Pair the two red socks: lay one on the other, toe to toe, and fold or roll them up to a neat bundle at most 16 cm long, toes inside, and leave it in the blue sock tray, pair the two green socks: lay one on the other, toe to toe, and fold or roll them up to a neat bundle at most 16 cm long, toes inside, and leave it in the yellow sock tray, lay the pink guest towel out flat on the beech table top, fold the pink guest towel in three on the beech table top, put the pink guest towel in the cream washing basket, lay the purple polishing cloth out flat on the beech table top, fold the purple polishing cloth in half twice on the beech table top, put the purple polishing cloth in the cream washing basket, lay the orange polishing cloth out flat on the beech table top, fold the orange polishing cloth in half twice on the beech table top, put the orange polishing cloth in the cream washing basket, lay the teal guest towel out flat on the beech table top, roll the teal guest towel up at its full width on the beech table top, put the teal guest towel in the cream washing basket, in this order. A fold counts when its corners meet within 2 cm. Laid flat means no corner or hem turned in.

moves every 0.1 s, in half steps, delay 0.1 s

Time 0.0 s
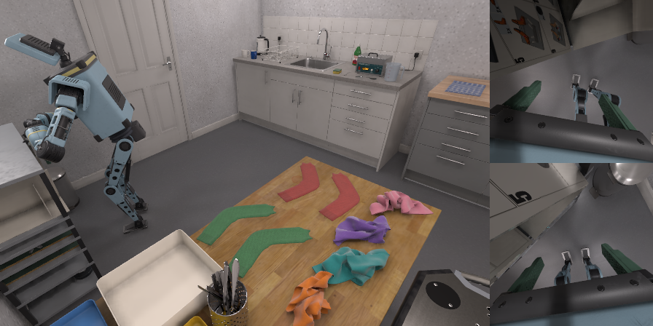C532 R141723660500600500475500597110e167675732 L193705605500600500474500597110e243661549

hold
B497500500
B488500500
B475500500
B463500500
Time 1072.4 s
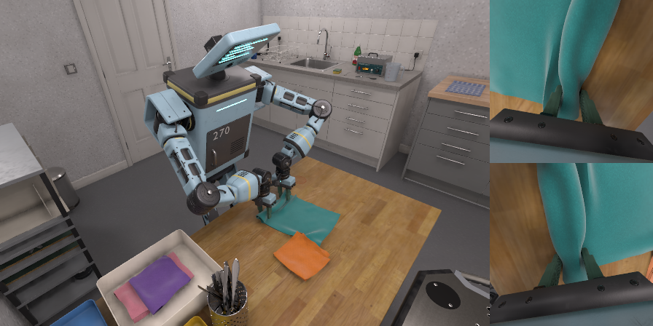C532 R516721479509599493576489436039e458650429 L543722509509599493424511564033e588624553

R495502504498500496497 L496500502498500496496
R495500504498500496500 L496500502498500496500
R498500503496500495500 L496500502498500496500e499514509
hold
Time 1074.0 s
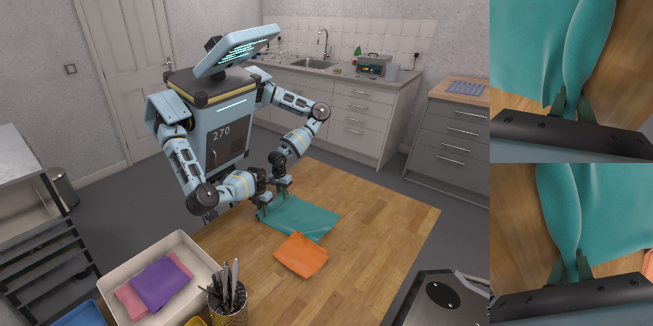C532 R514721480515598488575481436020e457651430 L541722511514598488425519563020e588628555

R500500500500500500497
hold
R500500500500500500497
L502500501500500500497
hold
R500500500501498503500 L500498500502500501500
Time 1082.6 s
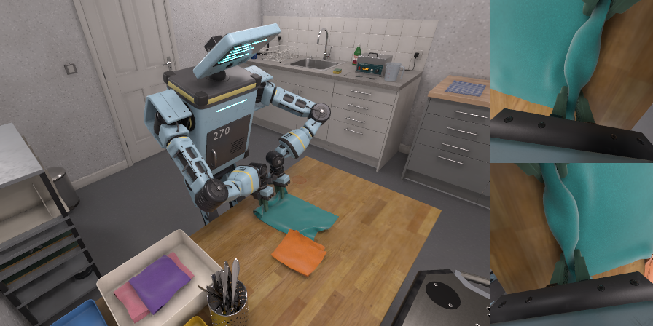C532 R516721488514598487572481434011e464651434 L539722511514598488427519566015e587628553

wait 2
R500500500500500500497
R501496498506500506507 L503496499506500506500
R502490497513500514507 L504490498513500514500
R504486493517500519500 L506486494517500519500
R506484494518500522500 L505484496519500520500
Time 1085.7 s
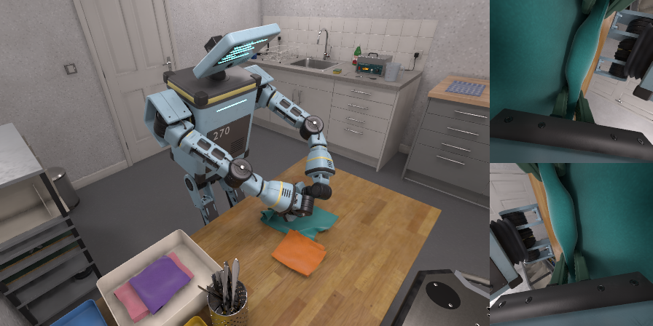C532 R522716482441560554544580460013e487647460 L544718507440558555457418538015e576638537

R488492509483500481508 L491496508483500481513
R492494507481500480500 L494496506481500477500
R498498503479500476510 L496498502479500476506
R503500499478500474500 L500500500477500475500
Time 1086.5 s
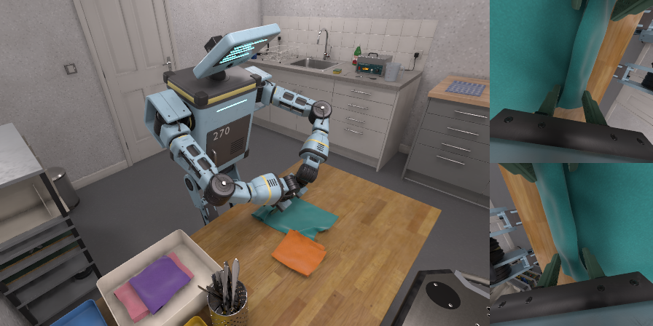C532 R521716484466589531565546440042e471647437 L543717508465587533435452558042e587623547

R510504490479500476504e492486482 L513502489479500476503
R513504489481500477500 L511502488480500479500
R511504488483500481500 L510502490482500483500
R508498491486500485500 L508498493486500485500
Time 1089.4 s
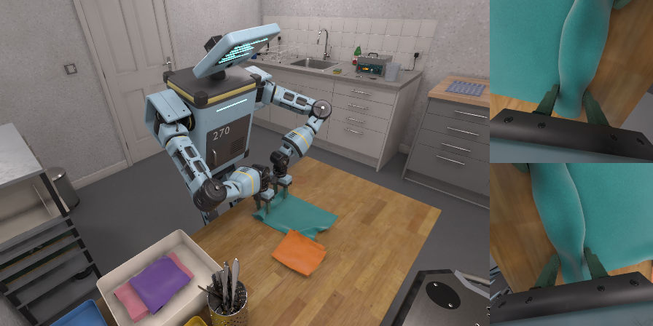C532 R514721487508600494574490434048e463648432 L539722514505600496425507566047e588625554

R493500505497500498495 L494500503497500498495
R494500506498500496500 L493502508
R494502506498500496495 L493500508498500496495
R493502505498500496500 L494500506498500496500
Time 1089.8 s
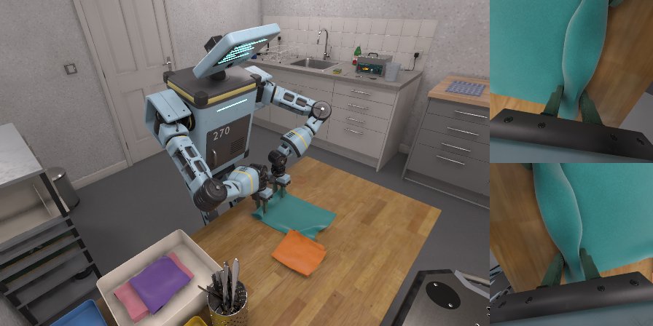C532 R513721488509599492574488434033e464648432 L537722515507600494426509566032e588627554

R495500504497500498500 L495500504498500496500
R499500502498500499500
hold
hold
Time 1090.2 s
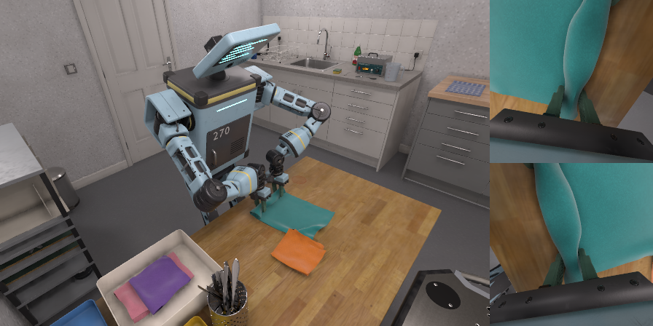C532 R512721489511599490574485434028e464649432 L536722516509599493426512566027e588628554

R500500500500500500504 L500500500500500500505
R500500500500500500507 L500500500500500500507
R501500498502500501500 L501500498501500503500
R502498497502500504506 L501498498502500504506
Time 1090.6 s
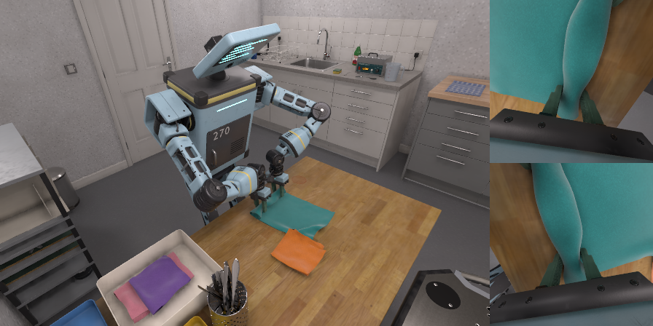C532 R512721489511599490574485434035e464649432 L536722516509599493426512566034e588628554

R502494497505500507500 L502494497506500506500
R501492498508500509500 L501492498508500509500
R500488500510500510500 L501490498508500509500
R500488500508500509497 L500488500508500509497
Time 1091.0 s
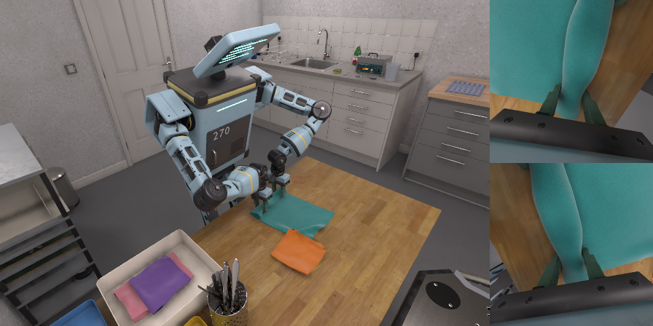C532 R512720488507599493574490434041e464648431 L537721515506600496425507566040e588626554

R500490500506500506500 L501490498506500506500
R500494500503500502497 L501494498503500502497
hold
R500500500
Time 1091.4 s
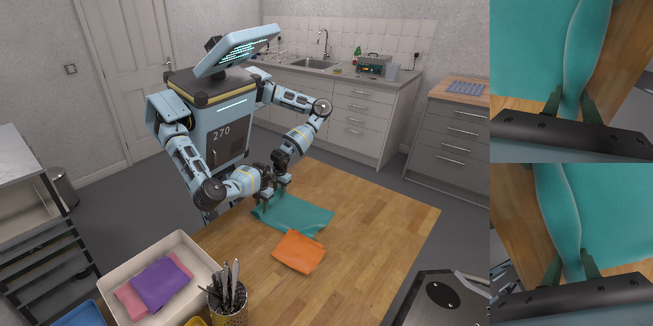C532 R512718488502600499575498433035e464647430 L537719515500600501425500566034e589623554

hold
R500500500500500500497 L500500500500500500497
hold
R500500500500500500497 L500500500500500500497
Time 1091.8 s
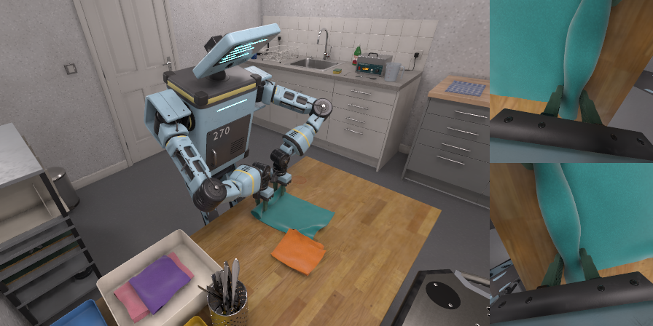C532 R512718488502600499575498433032e464647430 L537719515500600501425500567031e589623554

hold
R500500500500500500497 L502500501500500500497
hold
hold
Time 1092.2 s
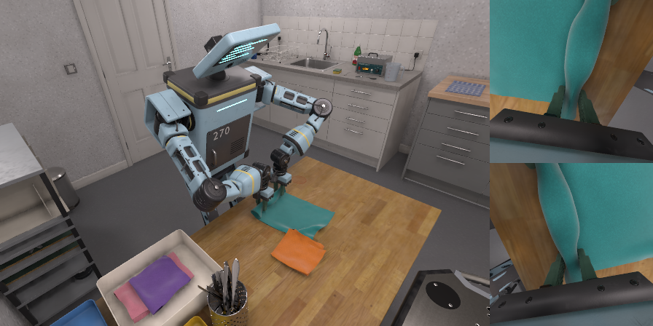C532 R512718488502600499575498433026e464647430 L537719515500600501425500567026e589623554

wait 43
R500500500500500500497 L500500500500500500497
hold
R500500500500500500497 L500500500500500500497
hold
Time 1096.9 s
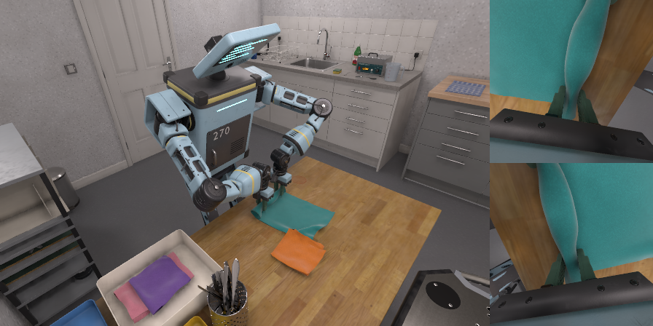C532 R512718488502600499575498433022e464647430 L537719515500600501425500567021e589623554

R500500500500500500497 L500500500500500500497
hold
R500500500499500502497 L500500500500500500497
hold
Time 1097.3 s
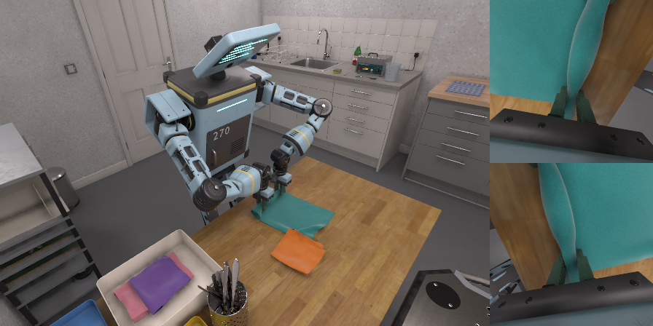C532 R512718488502600499575498433020e464647430 L537719515500600501425500567016e589623554

R500500500500500500497
hold
R500500500500500500497 L500500500500500500497
hold
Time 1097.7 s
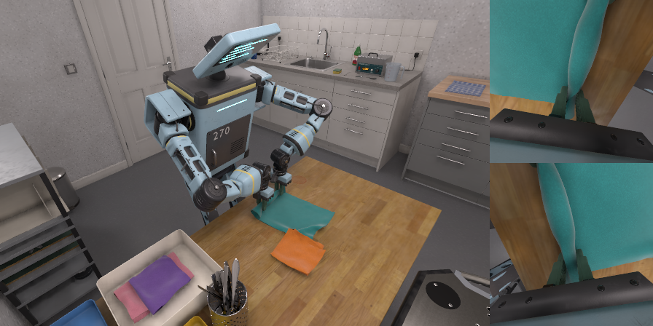C532 R512718488502600499575498433018e464647431 L537719515500600501425500567014e589623554

R500500500500500500497 L500500500500500500497
hold
R498500499500500500497 L500500500500500500497
hold
R500500500500500500497 L500500500500500500497
hold
R500500500500500500497 L500500500500500500497
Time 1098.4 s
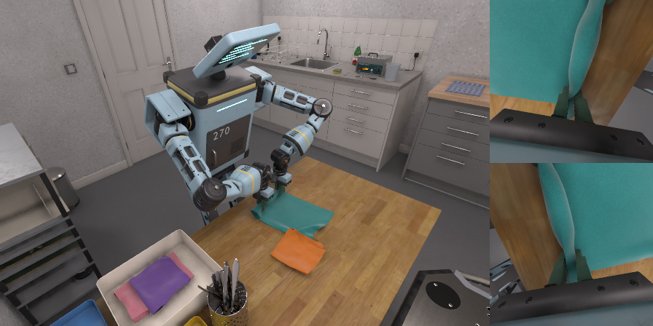C532 R512718488502600499575497433016e464647430 L537719515500600501425499567011e589623554

hold
R500500500500500500497
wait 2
R498492499 L499492502
R498484499501500503500 L499484502
R499480497504500505500 L502480501502500504500
R501480498507500508500 L504480500507500508500
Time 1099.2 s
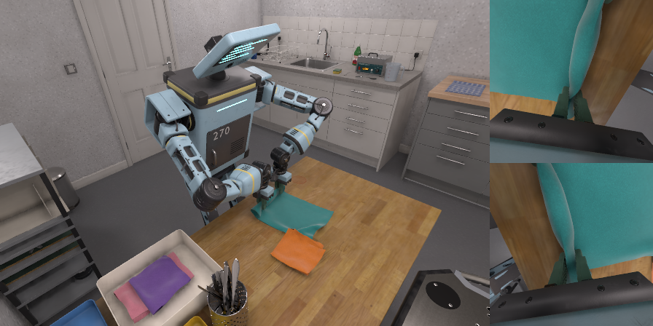C532 R512716488501600499575499433016e464646430 L537717515500600501425499567011e589622554

R502478497507500511500 L504480500510500510500
R502480497509500512500 L504482500510500510500
R500484496511500513500 L504484500512500511500
R500488496512500511497 L504488498512500511500
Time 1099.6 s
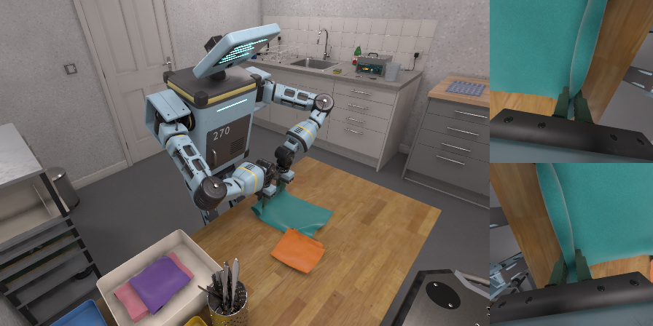C532 R513711487494600506574509434016e464644429 L538712515492599508426489566011e591618555

R499494497507500508500 L502492497507500508500
R501498498502500504497
hold
R500500500500500500497
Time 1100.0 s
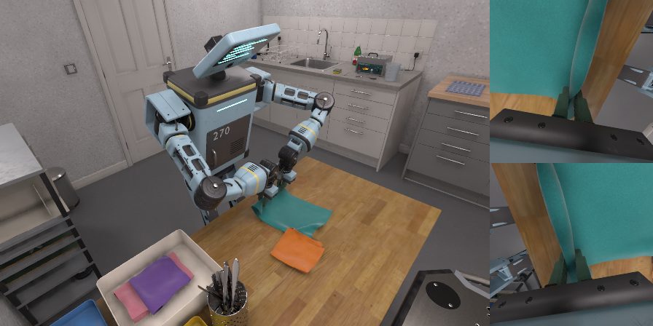C532 R513710487489599510574515434016e465644429 L538711515487599511427483566011e591617555

R498500499
hold
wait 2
R500506500496500495492 L501506503498500496494
R501514503492500491492 L501514503493500492494
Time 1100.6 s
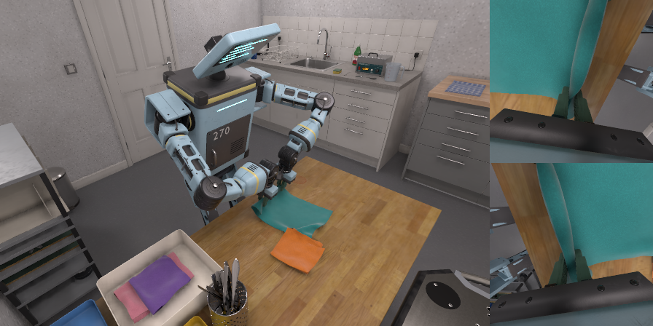C532 R513710487490599510574514434012e464644428 L538711515488599511426483566011e591617555

R498518503488500489494 L500518504491500488495
R496520502488500489494e502502504 L498520503489500487495e495512493
R495520504488500489495 L498522503489500487495
R496520502490500490495 L499522502491500488500
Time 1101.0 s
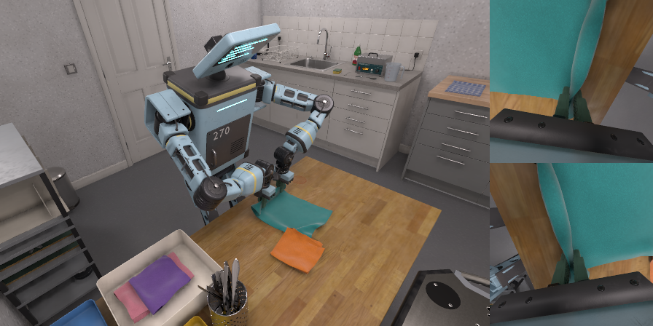C532 R513714488498600502574503433009e464645429 L538715515496600504425494566009e590619555

R496518502495500493495 L498520503
R497516501498500496515 L499516502498500496515
R500512500 L500512500
R500508500500500500523 L500508500498500499529e499514509
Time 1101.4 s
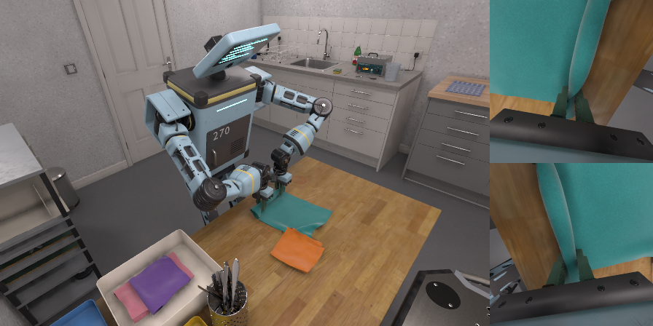C532 R512718488502600499574497433024e464646430 L537719516500600501425499566022e589622554

hold
R497500501500500500528 L499500502500500500527
L499496502
R500496500500500500514 L499494502500500500514
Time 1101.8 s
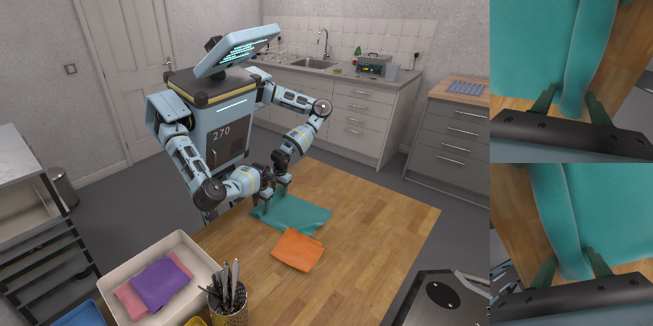C532 R512718488502600499574497433065e464647430 L537719516500600501425500566064e589624555

R505490496 L504490498
R509482492500498500488 L509482492500500500488
R514478487 L515478486
R518478485500500500500 L516478484
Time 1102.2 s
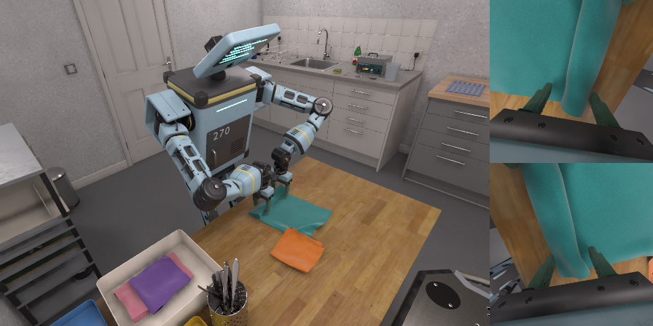C532 R513716487502600499575497434060e464646429 L538717515500600501425500566064e590623556

R510486490 L510486490
R505496496
L501500498
hold
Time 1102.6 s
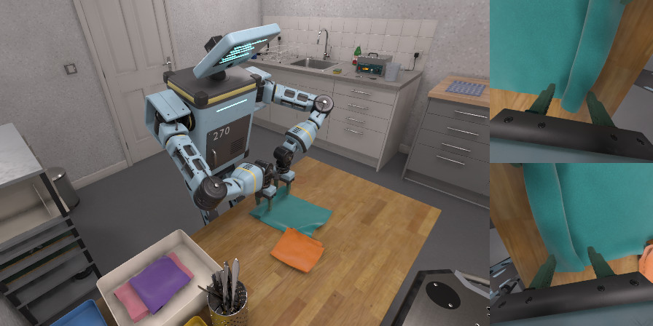C532 R515713485502600499574498433060e465644429 L540714513500600501425500566060e590620556

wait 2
R471504518493498492496 L485504514492498491496
R447510532486494485500 L472510525483494481500
R457520526486496485500 L475518523481496480496
R485528510490498490500 L491524508486498485500
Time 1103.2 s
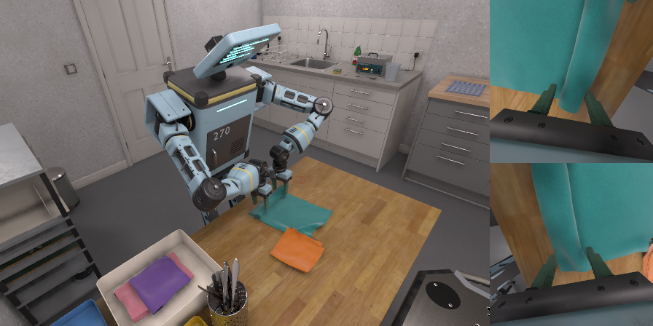C532 R510714489508600494576490435056e463646429 L537715516507600495424509565056e590624556

R500528500493500492500 L500526500491500488496
R503522499495500493500 L501522498493500492500e490530506
R501516498498500496503 L500516500495500493496
R501510498498500499496 L502510501494500494500
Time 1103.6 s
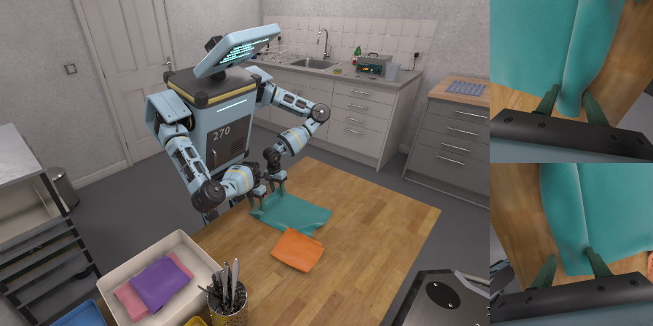C532 R508720490515598488575481436056e462649431 L536720517516598487425521563048e587631556

R504504498500500500496 L504504498496500495496
R506504494500500500496 L506504497498500496500
R506504494 L506502497498500496496
R506502494498500499496 L507502495
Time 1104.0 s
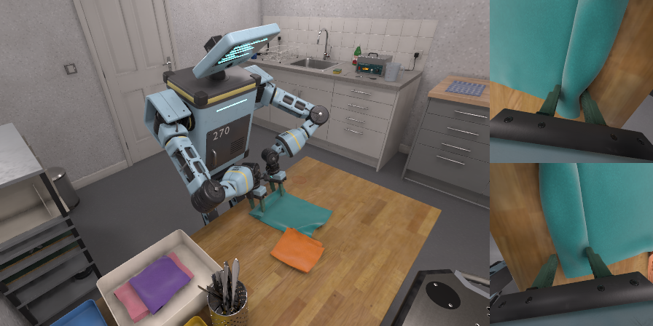C532 R508721489515598488575480437050e462649431 L536721517520597484426525563040e586633557

R508502493500500500500 L505500496500500500496
R507500495502500501496 L506500494502500504500
R507500495 L505498496502500504496
R505498496500500500496 L504498498
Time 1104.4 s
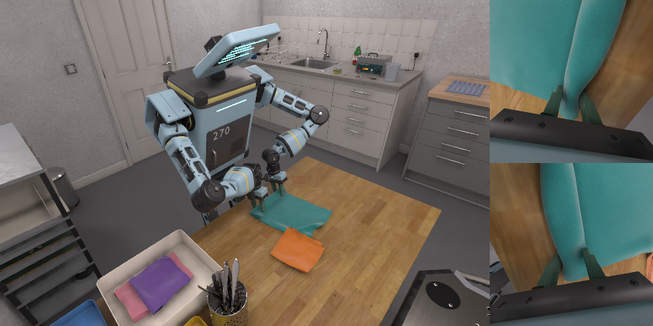C532 R509721488515598488575481437042e462649431 L538721516519597484426525562032e587632557

R505500496497500498500 L504500498498500496496
R505500496494500494496 L502500497495500493500
R505502496491500488500 L501500498492500491496e492522509
R505502496488500484496e504500505 L501500498489500487500e491532520
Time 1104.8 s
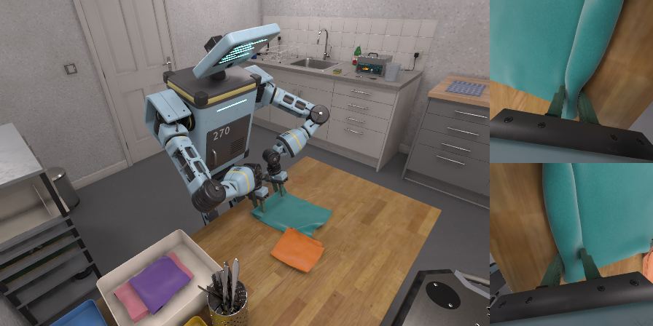C532 R511720487517598486574478437034e463649431 L538721515521596483426527562024e587633557

R504502498488500484500 L503502499487500486496
R505500496487500486496 L503502499489500487500
R505502496492500491500 L503502499493500492497
R504502498498500496496
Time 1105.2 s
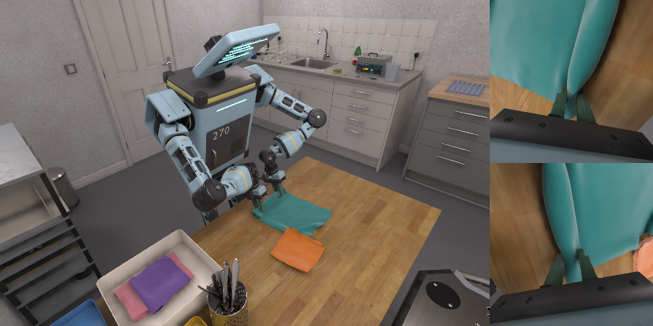C532 R511720487527594477571465440026e463649432 L539721515530592475430539559018e584638560

R502504497 L502500501500500500500
R501502498500500500496 L502500501500500500496
hold
R500502500500500500496 L500502500500500500496
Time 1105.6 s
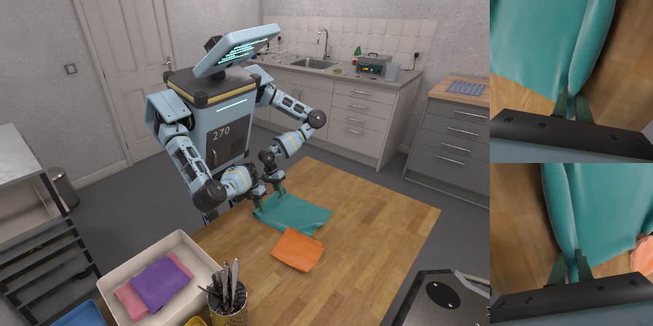C532 R512720487529593476571463440019e463650433 L539721515531591474430541559014e584638560

hold
R498502499500500500496
hold
L500502500502500501497
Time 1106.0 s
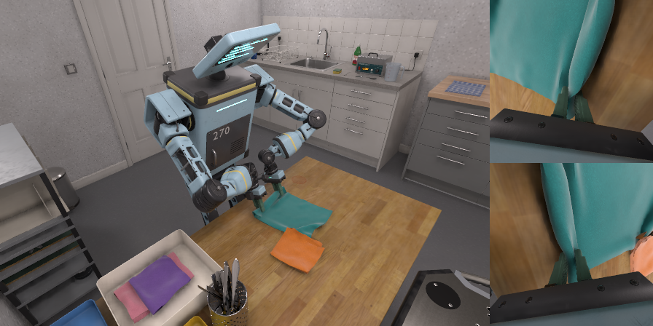C532 R512721487529593476571462440016e463650433 L539721515531591474430541559013e584639560

L500502500502500501506
R500500500500502500496
hold
hold
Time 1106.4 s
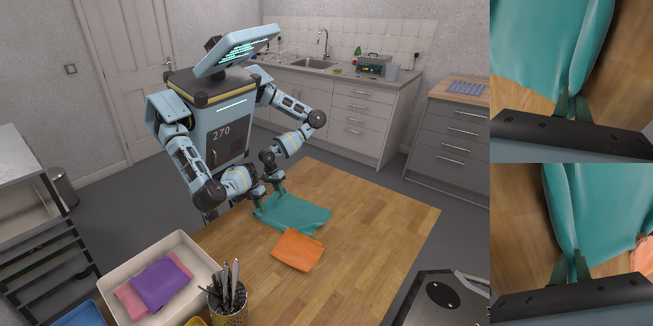C532 R512720487529593476570462440015e463650433 L539721515531591474430540559012e584638560

hold
R501496498503500506500 L501498498507500508500
R502490497507500511500 L504492498515500518500
R505486496515500518500 L504486498522500526500
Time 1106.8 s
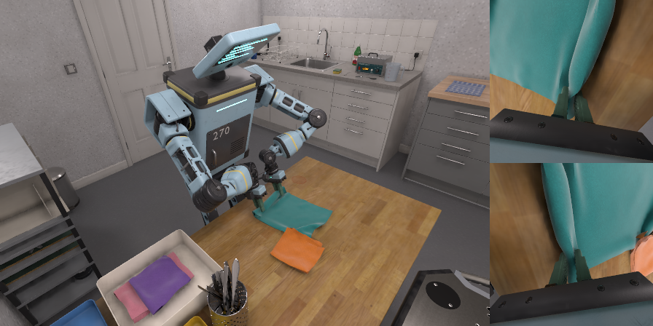C532 R512720487527594477571465439015e463650432 L539720515528593477429536560012e585638560

R505484496521500524506 L505484496523500527506
R505484496523500527500 L505486496525500528500
R505486496525500528500 L504486498524500530500
R506490494524500530500 L506488497524498530500
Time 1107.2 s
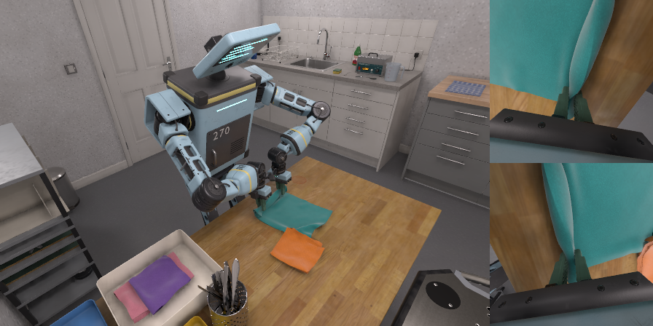C532 R513716486510599492575487436014e463646429 L540718514508599494424510565011e589629560

R507492495524500530500 L506490497525498528500
R508494493525500528500 L506494494525500528500e505480484
R507496492525500528500 L506498494524500530500
R506498494525500528500 L505500496526500531500
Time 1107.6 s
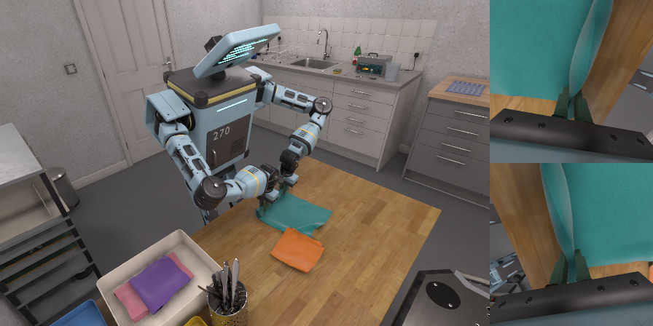C532 R514715484491599508576512436014e465644429 L541716513490599509424486564011e590624559

R507500495522500529500e519498515 L505498496525500528500
R506502494522500529500 L506500497525500528500
R506500494523500527500 L505500496525500528500
R506500494525500528500 L505502496524500530500
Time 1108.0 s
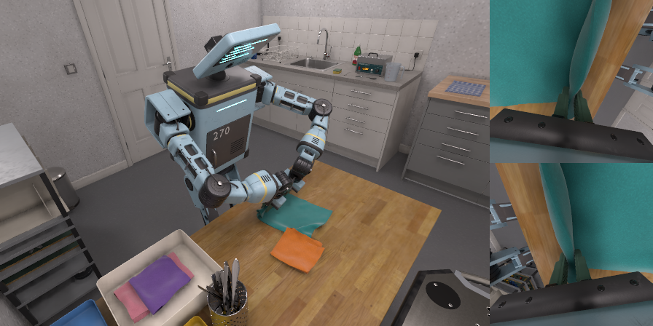C532 R516715483468591527569542441014e468644432 L543716512467590529431456558011e589625556

R507502495524500530500 L505502496524500530500
R507504495522500529500 L505506499525500528500
R507506495522500526500 L505506496525500528500
R507506492521500524500 L505504496523500525500e473528463
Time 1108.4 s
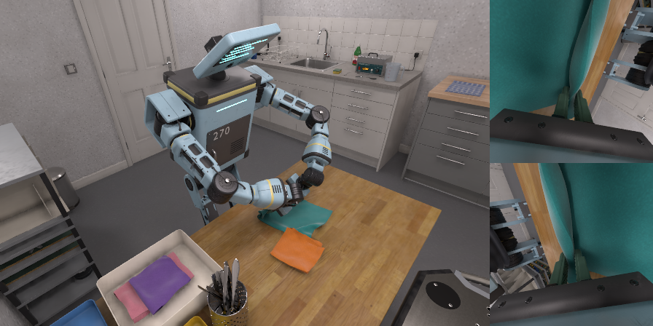C532 R518715482450575543557566451014e474647440 L543716511449574544443433548011e585631550

R506504494519500523500 L504504498519500523500
R505502496514500520500 L503502499517500519500
R502504497512500516500 L500502500514500515500
R499502497507498511500 L500500500510500510500
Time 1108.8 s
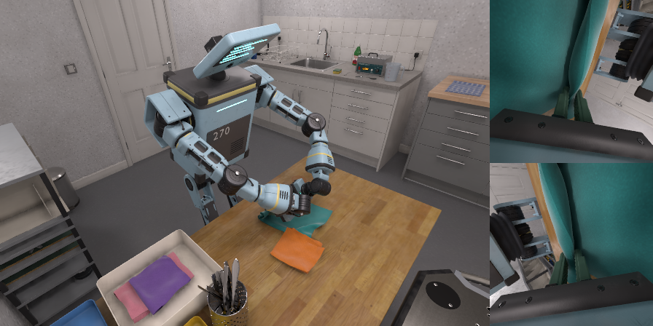C532 R519716480439560552546580461014e483648452 L544717510438558553455419537011e579638543

R498502499504498505500
hold
hold
hold
R501498498500500500514 L500500500500500500514
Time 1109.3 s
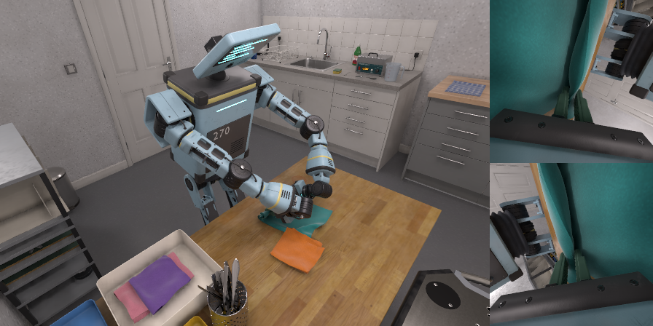C532 R519716480437557553543583464014e487647461 L544717510436555554458416535011e577640541

R501496498500500500511 L503498499
R501494498 L504496498
R504494498500502500503 L504494498502500501506
R505494496 L503494495
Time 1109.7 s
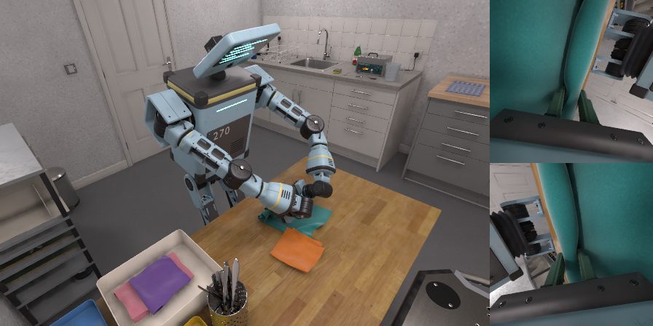C532 R519715480437557553543582464025e487647460 L545717510436555554458416535025e577640541

R505496496500500500508 L506494494500500500505
R506496494498500499500 L506494494498500499500
R507496495497500498500 L507496495497500498500
R504496498
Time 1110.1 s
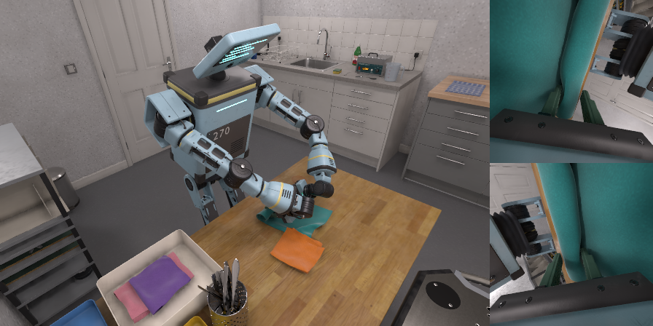C532 R520714479438557553543582463036e488646460 L545715509436555554458416535036e577639541

hold
hold
hold
hold
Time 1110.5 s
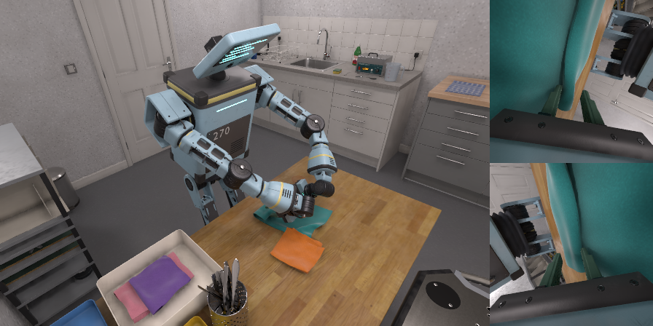C532 R521714479438558553544582462036e488646459 L546715509437556554457417536036e578639541

hold
hold
R502496497495500493500 L504496500495500493500
R504492493489500487500 L509492501489500487500
R502488492485500482500 L510488499485500482500e530462524
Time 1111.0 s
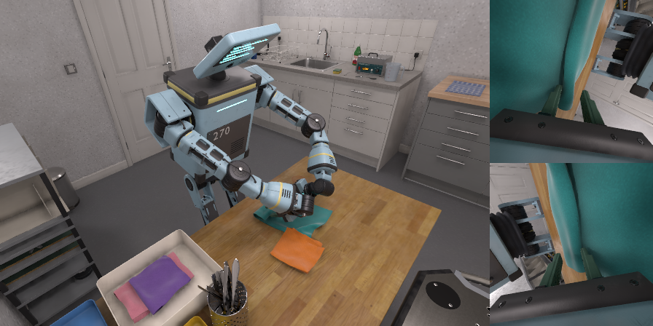C532 R521713478440561551547579460036e486646456 L547715509439559552455419538036e578638542

R500490500482500478500e462486430 L503490499481500477500
R496492502478500474505 L499490502478500474504
R494492503477500473500 L495492504477500473500
R488492505477500473500 L493494508477500473500
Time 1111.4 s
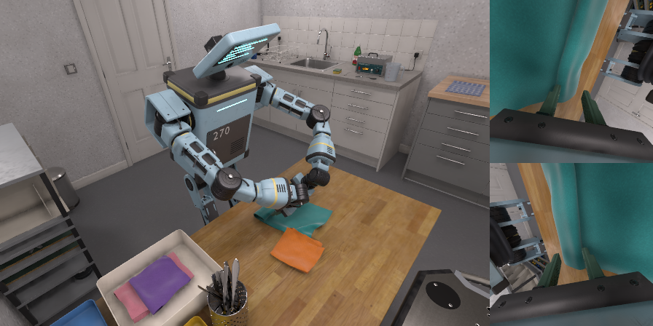C532 R521711478450575542557566451041e478643441 L547713509449573544444432547040e585629548

R487494506477500473500 L492494509477500473500
R483498509477500473500 L492496509475500472500
R483500513478500471500 L490498510475500472500e515470522
R483500513478500471503 L489500512477500473500
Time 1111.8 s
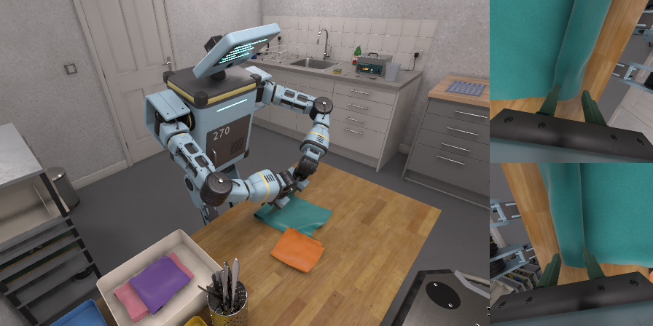C532 R517710480470592525570539440041e470641431 L546712511469591527430458558040e590623555

R482502515477500473500 L488502514477500473500
R482504515477500473496 L489504515477500473500
R482502515477500473500e492494491 L490504513478500471500
R481502512477500473500 L489504512478500471500
